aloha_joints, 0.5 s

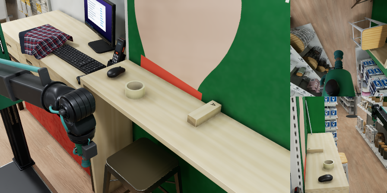R joints -4 105 244 197 0 -105 4, 937 65 220, 0 0 -100, 0 100 0, 40. Torso joints 637. Camera 1497 -211 846, -63 54 -56, 65 76 0
[-0.074, 1.831, 0.244, 0.197, 0.000, -1.831, 0.074, 1.00, 0.637]

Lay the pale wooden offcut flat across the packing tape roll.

[-0.116, 1.831, 0.242, 0.196, 0.000, -1.831, 0.116, 1.00, 0.637]
